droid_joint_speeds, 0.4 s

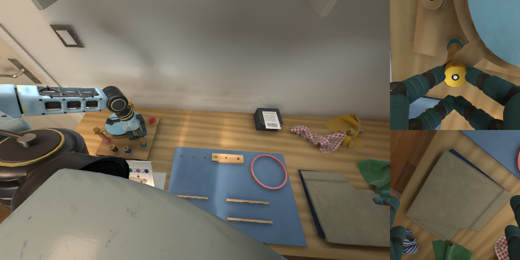R joints 60 95 -64 113 91 -85 -41, 377 -441 282, 0 0 -100, 50 87 1, 112, tips 19 -66 131, 19 66 131, -19 66 131, -19 -66 131. L joints 68 101 -102 121 78 -55 -122, 302 419 140, 5 -6 -100, 81 59 1, 14, tips 18 15 130, 19 -15 131, -19 -5 131, -19 4 129. Torso joints 809. Base. Head 29 57. Camera 112 32 715, 47 26 -84, 48 -88 0

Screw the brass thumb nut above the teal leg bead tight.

[0.00, 0.00, 0.00, 0.00, 0.00, 0.00, 0.00, 0.00, 0.000, 0.000, 0.000, 0.000, 0.000, 0.000, 0.000, 0.000, 0.000, 0.000, 0.000, 0.000, -0.03, 0.01, 0.03, 0.00, 0.05, -0.01, -0.39, 0.99, 0.000, 0.000, 0.000, 0.000, 0.000, 0.000, 0.000, 0.000, 0.000, 0.000, 0.000, 0.000, 0.000, 0.000, 0.000, 0.000, 0.00, 0.00]
